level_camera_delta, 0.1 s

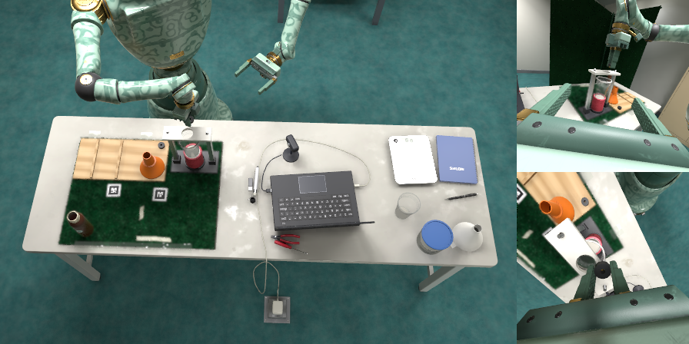R -247 1518 917, 1 100 2, 38 -2 92, 26. L -37 1545 1098, -67 -2 -74, -74 -1 67, 110. Base. Camera 1801, 0 91 42, 100 0 0

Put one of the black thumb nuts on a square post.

R537504476498470499490 L500500500 B500500500
